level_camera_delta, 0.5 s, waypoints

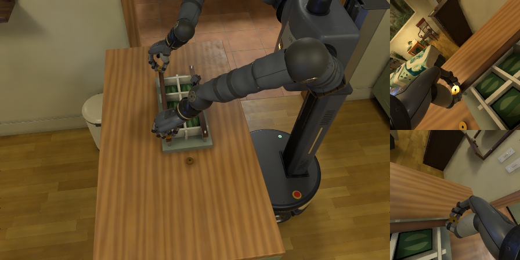R -140 841 963, -1 100 0, -91 0 40, 13, tips 25 32 124, 24 60 125, 6 61 124, -10 42 56, -22 42 51. L -88 840 637, 0 100 1, 100 0 -5, 16, tips 17 -33 124, 24 -63 125, 5 -66 125, -10 -41 57, -22 -41 51. Base. Camera 930, 0 79 61, 100 0 0

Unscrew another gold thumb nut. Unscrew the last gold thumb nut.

R500499502500425499487t497521492i498489496m500491495r499501499l501499500 L499500497499420499485t498480492i498509498m500510496r500500500l500500499 B500500500
